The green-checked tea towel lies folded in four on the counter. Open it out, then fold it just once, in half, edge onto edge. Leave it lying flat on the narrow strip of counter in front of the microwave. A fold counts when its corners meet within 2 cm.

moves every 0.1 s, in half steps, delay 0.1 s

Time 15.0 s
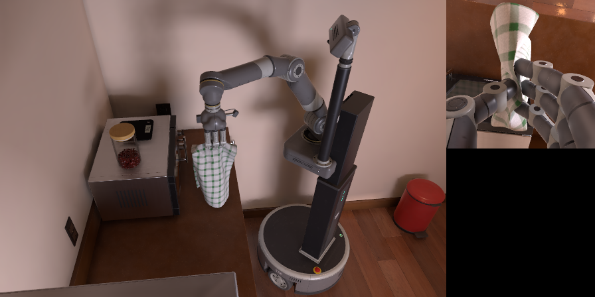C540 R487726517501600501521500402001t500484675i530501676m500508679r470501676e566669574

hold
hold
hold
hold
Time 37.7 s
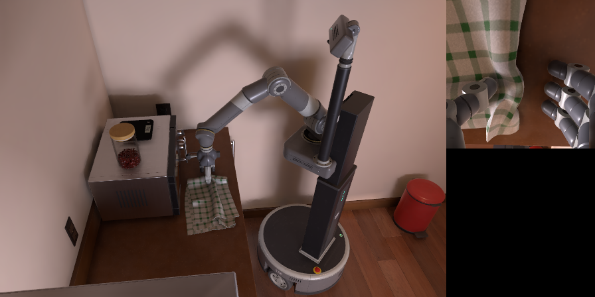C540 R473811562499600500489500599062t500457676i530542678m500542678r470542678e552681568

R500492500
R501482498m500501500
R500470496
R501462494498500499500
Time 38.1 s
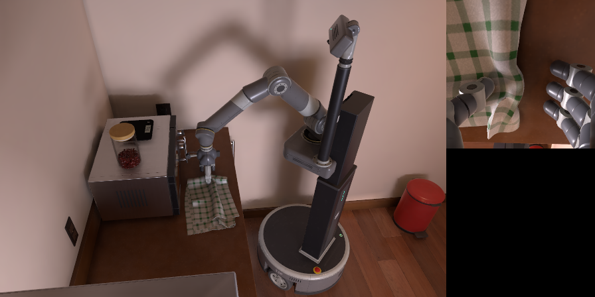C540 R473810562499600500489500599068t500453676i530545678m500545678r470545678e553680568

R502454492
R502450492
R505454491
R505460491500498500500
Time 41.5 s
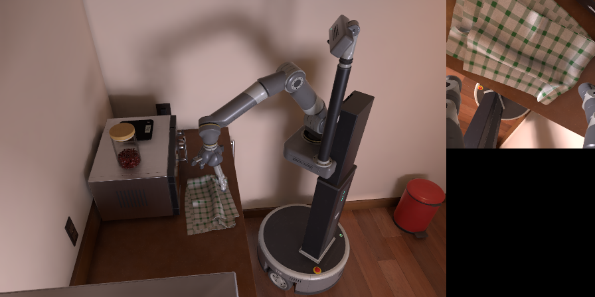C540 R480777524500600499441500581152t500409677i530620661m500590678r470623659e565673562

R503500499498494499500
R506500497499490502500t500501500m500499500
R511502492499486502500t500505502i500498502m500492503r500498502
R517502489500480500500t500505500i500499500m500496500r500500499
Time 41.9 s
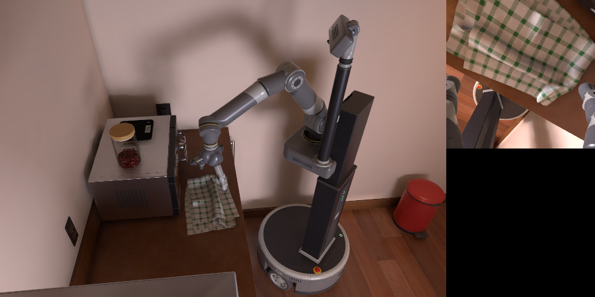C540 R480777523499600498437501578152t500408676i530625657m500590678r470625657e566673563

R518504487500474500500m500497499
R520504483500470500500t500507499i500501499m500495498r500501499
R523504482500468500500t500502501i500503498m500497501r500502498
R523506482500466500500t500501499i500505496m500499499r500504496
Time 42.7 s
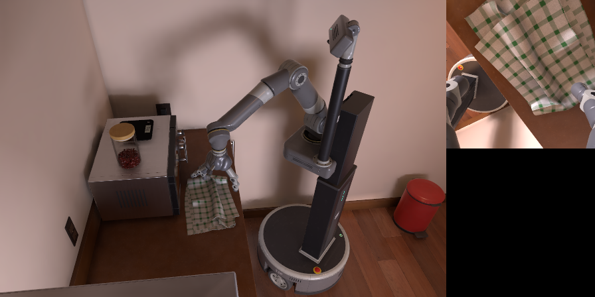C540 R489779515500600498409500541133t500421676i530624658m500577678r470620661e568671564

R520508483500464500500t500506500m500489500
R520510483500464500500t500505500m500488500
R522512484500464500500t500506499m500495500
R521514486500464500500t500507499m500490500
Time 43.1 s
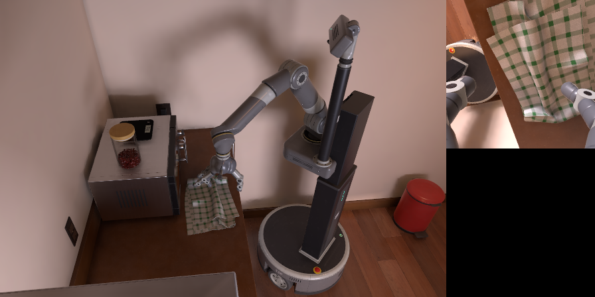C540 R493781511500600499402501517113t500429676i530623658m500565678r470620661e568671564

R521512486500464500500t500508500m500495500
R518512487500464500500t500509500m500488500
R516512486498464499500t500509500m500495500
R514512487498464499500t500509500m500488500
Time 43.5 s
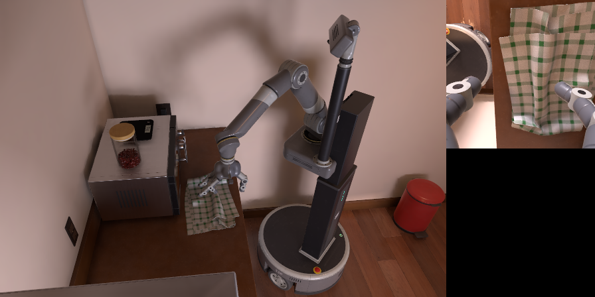C540 R498784507501600499401501485094t500437676i530623658m500555678r470620661e568671564

R512510490500464500500t500508500m500490500
R512512490500464500500t500508500m500488500
R511512492500464500500t500508500m500495500
R508512493500464500500t500511500m500490500
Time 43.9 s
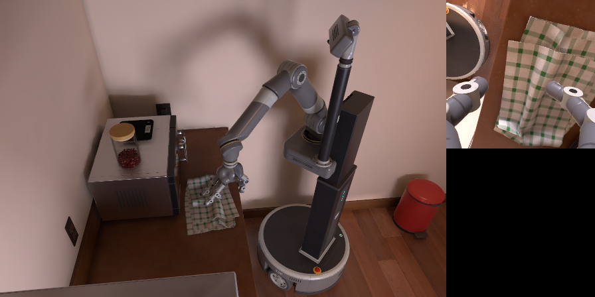C540 R501787504501600499409501458073t500446676i530623658m500543678r470620661e567671564

R508512493500464500500t500512500m500495500
R508512493500464500500t500512500m500495500
R510514494500464500500t500512500m500496500
R509516496500464500500t500502499i500501499m500493499r500504496
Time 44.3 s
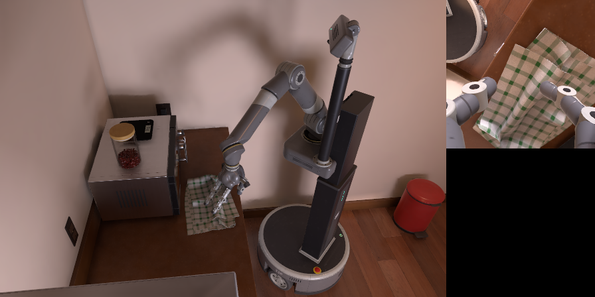C540 R504790502502600500425501434054t500458676i530623658m500535678r470620661e566672564

R509516496500464500500t500503500m500497500r500505496
R508518497500464500500t500503499m500496499
R508518497500464500500t500509499i500499501m500491498r500502498
R506518497500464500500t500501500i500502498m500499500r500503497
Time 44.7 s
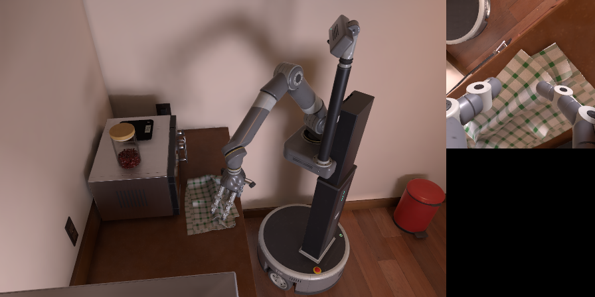C540 R506794501502600500446501416044t500463676i530623659m500531678r470621660e564673565

R506518497500464500500t500501501m500503501r500504497
R505520498500464500500
R505520498500464500500i500503497r500504496
R504522497500464500500
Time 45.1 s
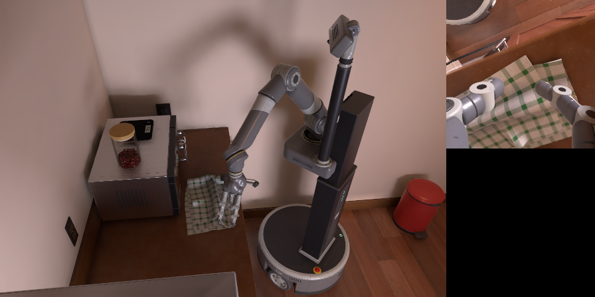C540 R508798500502600501472501404041t500466676i530622660m500530678r470623658e561675565

R504522497500466500500i500504496
R503522499500468500500
R503520499498470499500e493506496
R502518501500474500500
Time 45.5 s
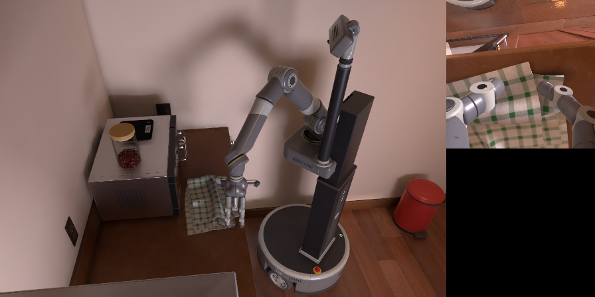C540 R509803500502600501499501400042t500466676i530622659m500531678r470625656e558677565

R502514501499478502500
R502512501500484500500
R502508501500490500500
R500504500500494500500
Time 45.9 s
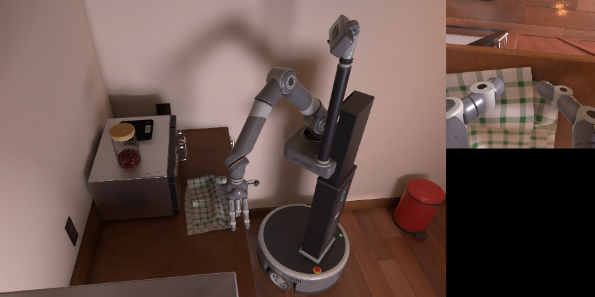C540 R510806500501600501516501401042t500466676i530622659m500531678r470625656e557678565

hold
hold
hold
R500502500
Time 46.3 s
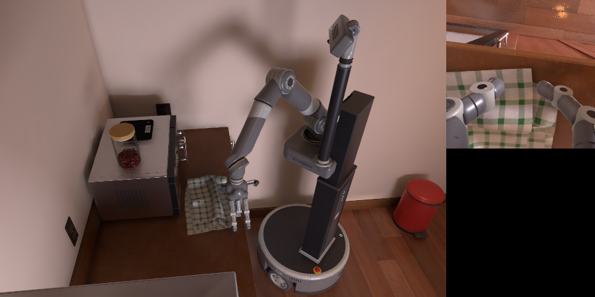C540 R510807500501600501519501402042t500466676i530622659m500531678r470625656e556679565

R500506500
R500510500
R500510500
R502510501
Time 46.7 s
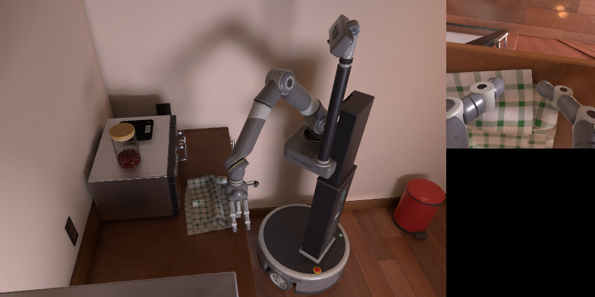C540 R510809500501600501519501402042t500466676i530622659m500531678r470625656e556679564

R502512501
R502512501
R500510500
R501508498
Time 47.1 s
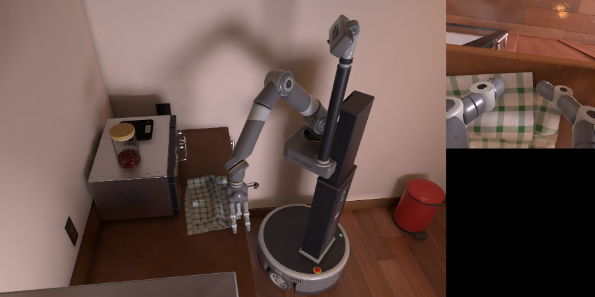C540 R510811500501600501519501402042t500466676i530622659m500531678r470625656e555680564

R501506498
R503506499
R502504501
R501502503
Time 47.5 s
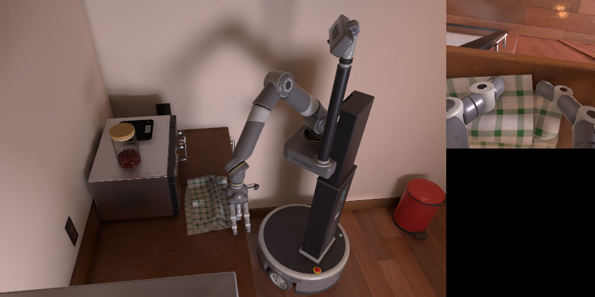C540 R510813500501600501519501402042t500466676i530622659m500531678r470625656e554681563

R499502502
R500504500
R500506500
R500506500
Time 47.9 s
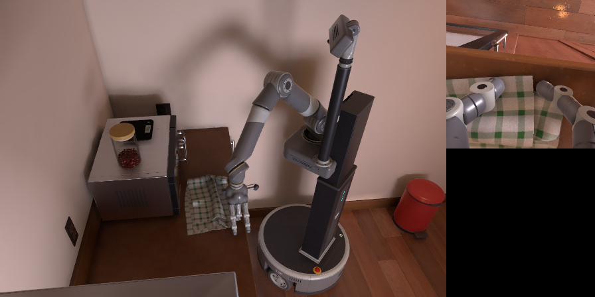C540 R510813500501600501519501402042t500466676i530622659m500531678r470625656e554681563

R500500500t500500499
hold
hold
hold
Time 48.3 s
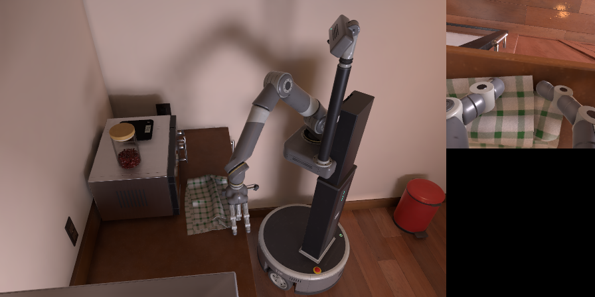C540 R510813500501600502519501402042t500466676i530622659m500531678r470625656e554681563

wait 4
R502502501
R502504501
R499504502t500501500i500503498m500498499r500499501
Rt500503499i500500499m500493498r500496504
R500504504t500504499i500496503m500492498r500493506
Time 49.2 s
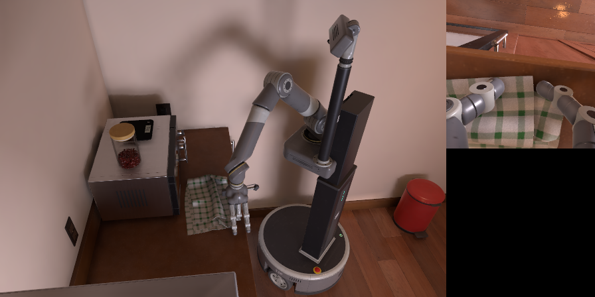C540 R510814500501600501519501402041t500466675i530622659m500531678r470625656e554682563

R500504504t500504499i500492506m500492498r500493506
R500502504t500501501i500503497m500500501r500503498
R500502504t500502502m500501502
Rm500500502
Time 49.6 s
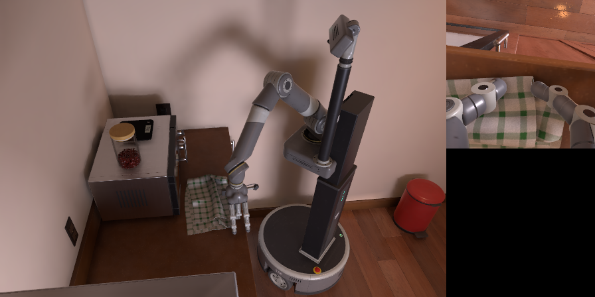C540 R510814501501600502519501402030t500470674i530618662m500523676r470619662e554681563

R500504504t500503501
R500504504t500504500m500496500
R500504504t500504500
Rt500504500m500496500
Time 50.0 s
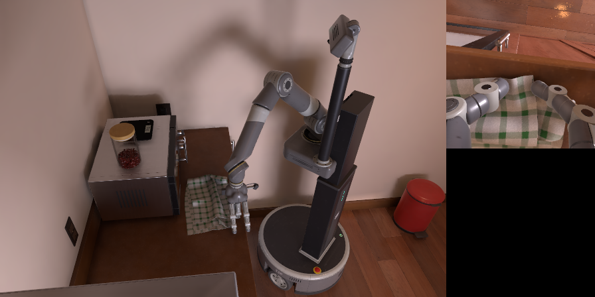C540 R510814502501600502519501402028t500472676i530624657m500524678r470624657e554681564

R501502503t500504500m500497500
R500502504m500496500
R500504504t500504500
R500504504m500495500
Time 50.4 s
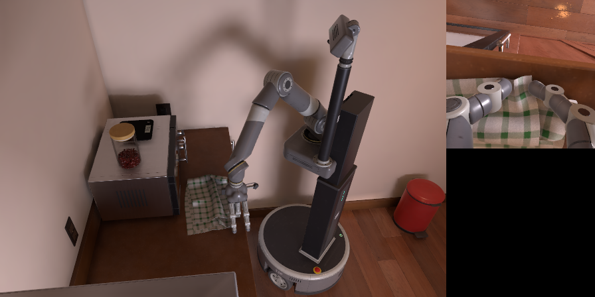C540 R510814503501600502519501402020t500477675i530624657m500520678r470625657e554681564

R500502504t500503501
Rt500503501m500495500
R500504504t500504501
R500504504t500505500m500494499
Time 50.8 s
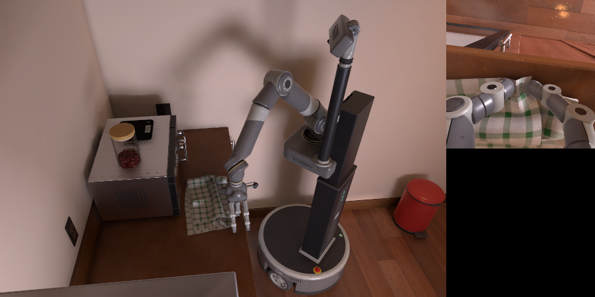C540 R509813503501600502519501402014t500480676i530624657m500517679r470625657e554681565

R500504504t500505500m500493499
Rt500505500m500494499
R500502500t500505500m500495500
Rt500505500m500495500
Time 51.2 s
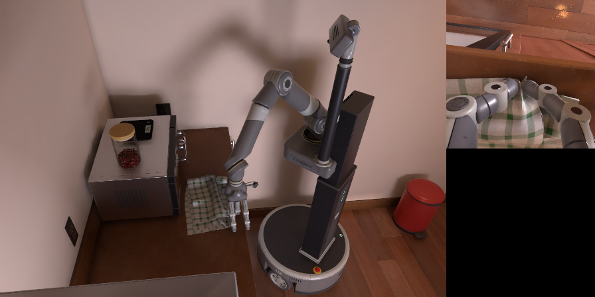C540 R509813504501600502519501402003t500485676i530624657m500511678r470625657e554680565

R500504500t500505500m500494500
Rt500501500m500493499
R500504500t500503499m500494498
R500504500t500506497i500499502m500489495r500496503
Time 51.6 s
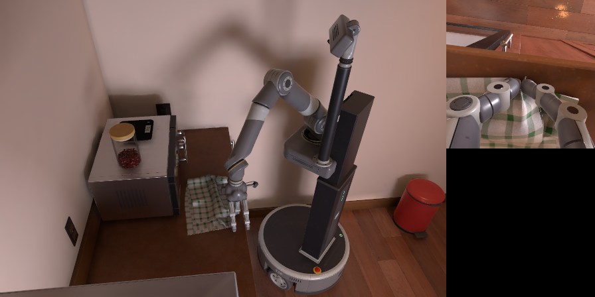C540 R509813504501600501519501402000t500486677i530624657m500510680r470625657e554680565

Rt500509497i500495504m500487494r500493506
Ri500493506r500493506
Rt500508497i500491507r500492506
Ri500491507r500492506
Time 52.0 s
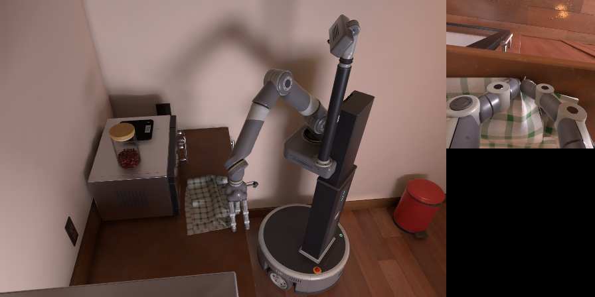C540 R509813504501600501519501402000t500487676i530616664m500509679r470618662e554680565

R500498500i500495504r500492506
R499496502r500492505
R498492504i500499501r500492505
R498486504r500492505
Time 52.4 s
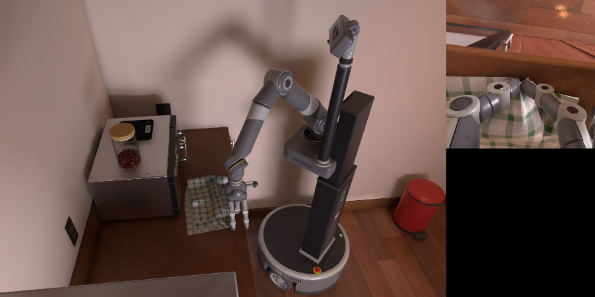C540 R509813504501600501519501402000t500487676i530609670m500509679r470608669e554680565

R500478504r500492505
R499472506r500492504
R500470509497500501500
R500468509i500501499
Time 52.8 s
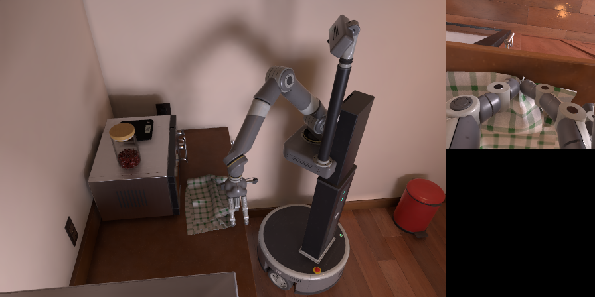C540 R509807505501600501519501402000t500487676i530607671m500509679r470599675e556678567

R500468509r500497501
R502472505
R502476505
R499478506
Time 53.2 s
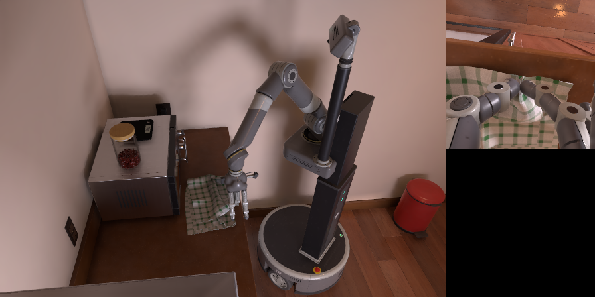C540 R509802507501600500519500402000t500487676i530604673m500509679r470596676e559674570

R500482504
R500486500500502500500
hold
R500498500
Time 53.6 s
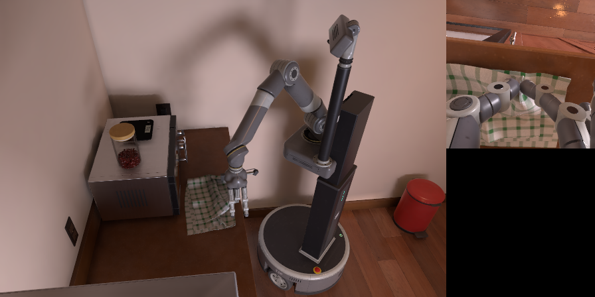C540 R509797507501600500518500402000t500487676i530603673m500509679r470595676e561672572

hold
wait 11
R499494502
R499488506
R498478512
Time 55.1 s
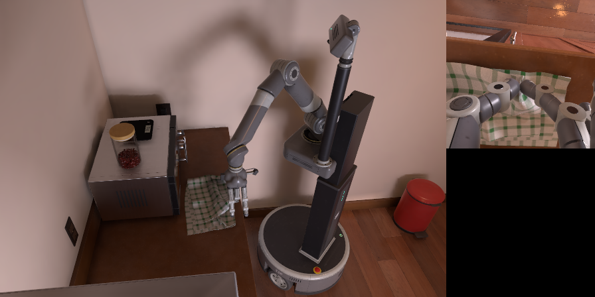C540 R509796508501600500518500402000t500487676i530603673m500509679r470595676e561672572

R495470518
R494462524
R494458529
R492454532
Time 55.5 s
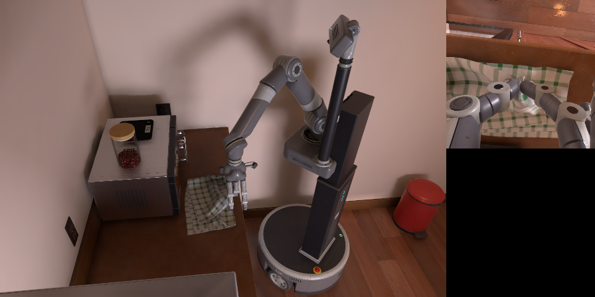C540 R508789512501600500518500402000t500487676i530603673m500509679r470595676e564669575

R492452534503502499500
R492452534
R492454537
R494456537
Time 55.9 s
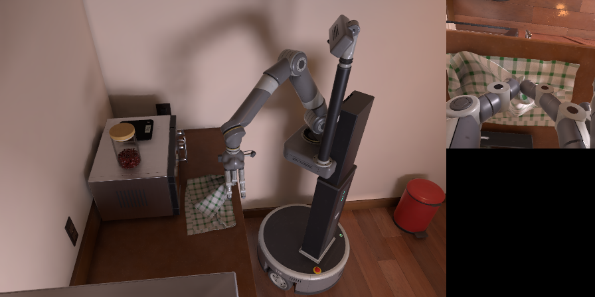C540 R506780519501600501517500401000t500487676i530603673m500509679r470595676e570665580

R493460539
R495462540
R494462542
R493462548500502500500
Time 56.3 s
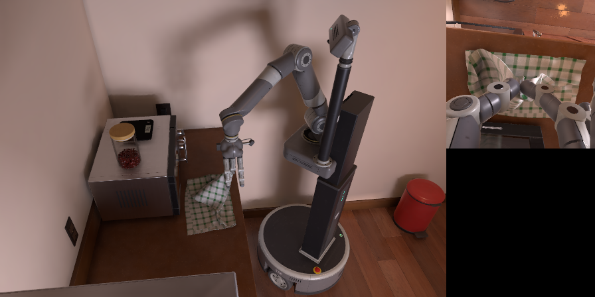C540 R505771527501600501517500401000t500487676i530603673m500509679r470595676e575662584

R491462552
R491462556
R493462557
R492464559
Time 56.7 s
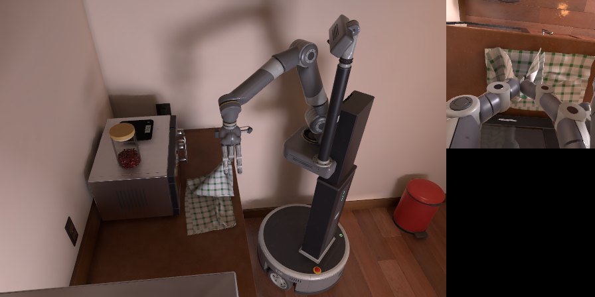C540 R503761540501600500516500401000t500487676i530603673m500509679r470595676e582659589

R490466562501502498500
R490470562
R492474559
R492480559
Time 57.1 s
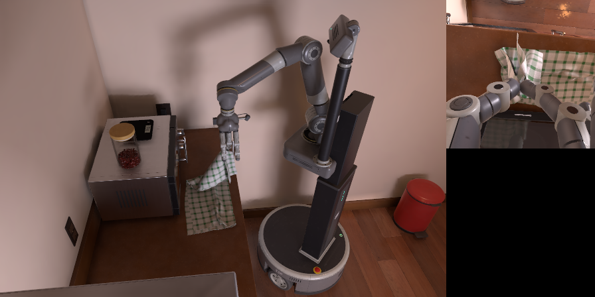C540 R501754554501600500516500401000t500487676i530603673m500509679r470595676e587657592

R491488561502502501500
R490498562
R489506560
R490510562501502498500
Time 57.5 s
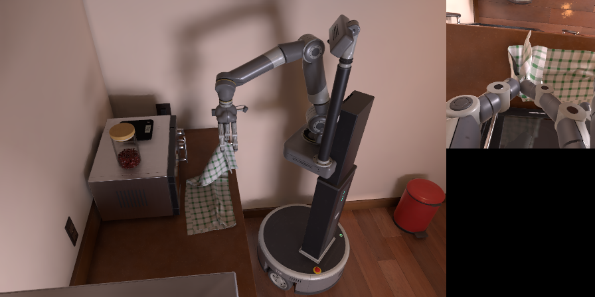C540 R499752567501600500515500401000t500487676i530603673m500509679r470595676e590656594

R492512563
R492516563500502500500
R493522566502502501500
R491526565502502501500
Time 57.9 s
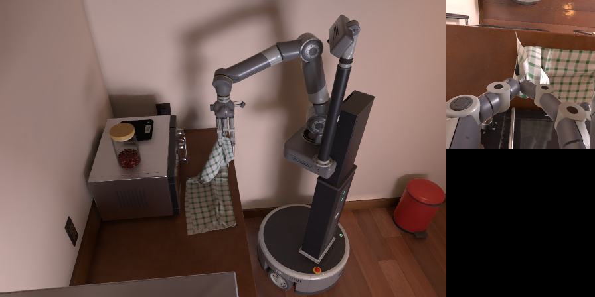C540 R497756581501600500513500401000t500487676i530603673m500509679r470595676e589656597

R491526565
R493526566500502500500
R495526563
R494528560
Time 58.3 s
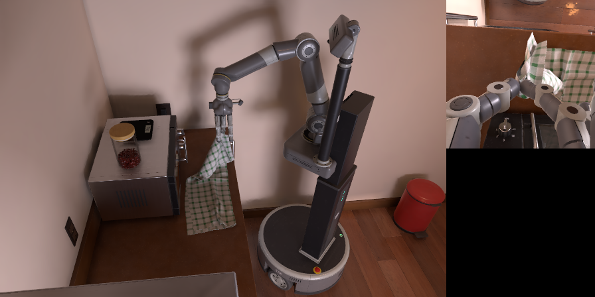C540 R495762596501600500512500401000t500487676i530603673m500509679r470595676e587657600

R494530555502502501500
R494530551
R495530545
R496532543
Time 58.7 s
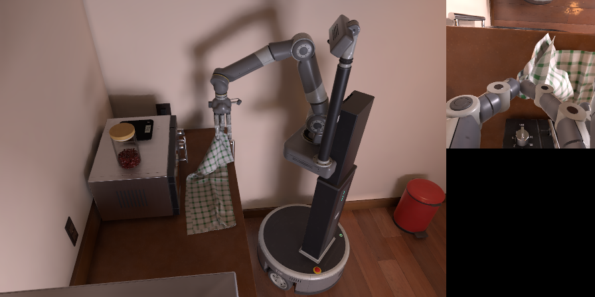C540 R494769607501600501511501401000t500487676i530603673m500508679r470595676e583658603

R495534540
R495540540
R494544542
R494544542
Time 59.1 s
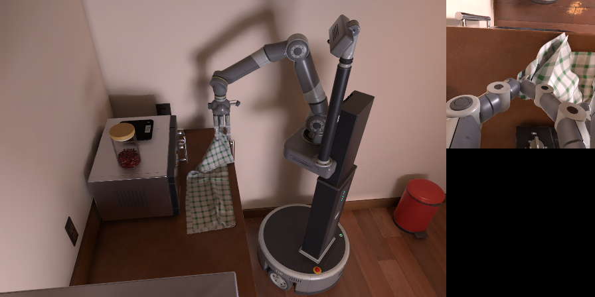C540 R493777617501600501511501401000t500487676i530603673m500508679r470595676e579660607

R495544540e476514512
R499548538
R499552533
R500550536
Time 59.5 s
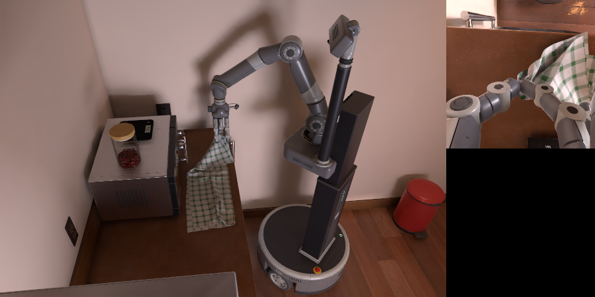C540 R492788625502600501511501401000t500487676i530603673m500508679r470595676e573664611

R499548533
R499544529
R498538526
R500530522
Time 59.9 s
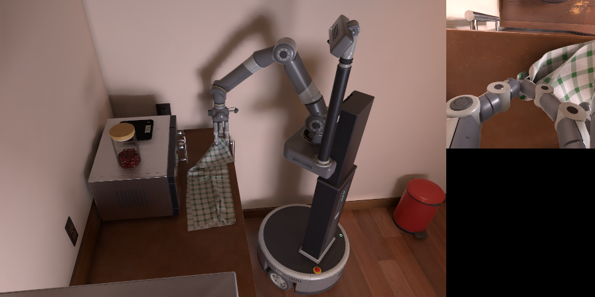C540 R492798632502600501511501401000t500487676i530603673m500508679r470595676e567668615

R500524518
R501518512
R500512509
hold
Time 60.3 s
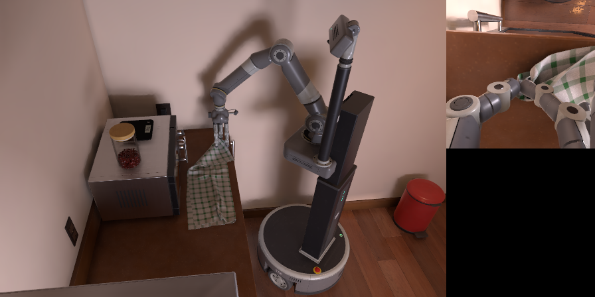C540 R491803636501600501511501401000t500487676i530603673m500508679r470595676e564670618

hold
hold
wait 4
R502504501497500501500
R503508504496500500500
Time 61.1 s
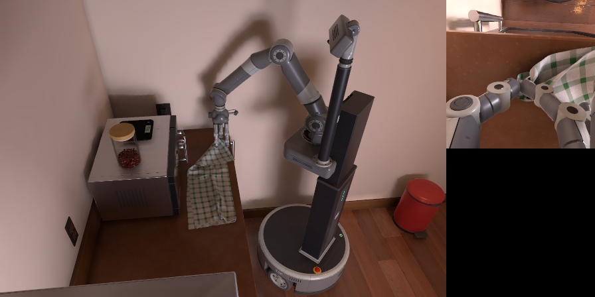C540 R491803636501600501511501401000t500487676i530603673m500508679r470595676e564671618

R503512506494500499500
R503516506491500500500
R505518507489500499500
R507520508489500499500
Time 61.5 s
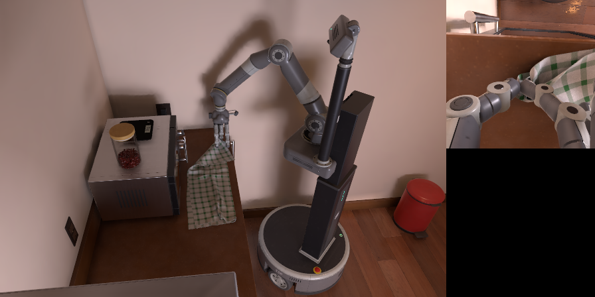C540 R492806637501600496511496401000t500487676i530603673m500508679r470595676e563672622

R505518507489500499500
R503516506491500500500
R503512506493500501500
R504508505496500500500
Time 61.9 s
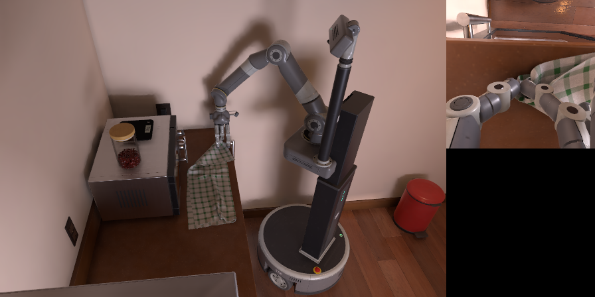C540 R493809638502599489511489401000t500487676i530603673m500508679r470595676e562675627

R502504501
R500502500
hold
hold
